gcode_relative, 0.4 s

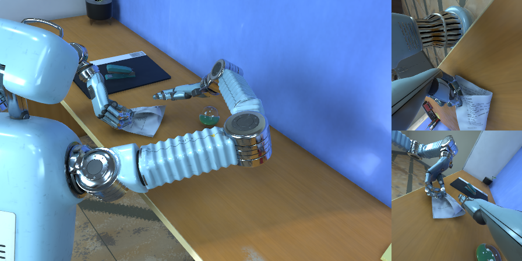R 538 -290 68, -22 0 -97, 67 73 -15, 54, tips 57 140 60, 29 204 87, 4 218 91, -20 206 88, -44 176 76. L 549 -120 43, 47 -81 -35, 77 18 62, 0, tips 15 -79 127, 25 -90 128, 7 -91 128, -11 -90 122, -28 -93 106. Camera -467 -413 750, 81 5 -58, 13 -99 9

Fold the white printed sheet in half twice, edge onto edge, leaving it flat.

T1 G91 G1 X11.1 Y7.2 Z-2.8 A0.0 B-6.7 C-8.2 S54.2
